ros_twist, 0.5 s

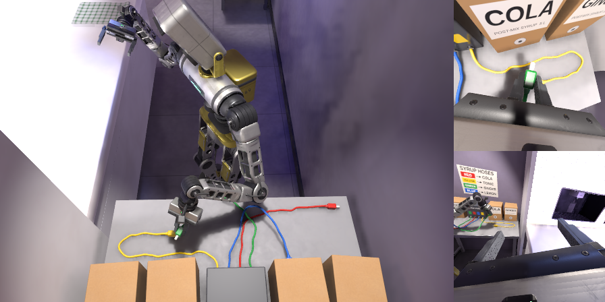R 297 -349 417, 65 76 -7, 72 -59 37, 110. L 421 380 139, 45 22 -87, 53 -85 6, 21. Base. Camera 493 794 1272, -30 -45 -84, -84 54 1

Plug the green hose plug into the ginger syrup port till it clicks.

right_twist: {linear: {x: 0.000, y: 0.000, z: 0.000}, angular: {x: 0.00, y: 0.00, z: 0.00}}
right_gripper: {position: 0.110}
left_twist: {linear: {x: 0.218, y: -0.086, z: -0.041}, angular: {x: -0.21, y: -0.08, z: 0.49}}
left_gripper: {position: 0.000}
cmd_vel: {linear: {x: 0.000, y: 0.000}, angular: {z: 0.000}}
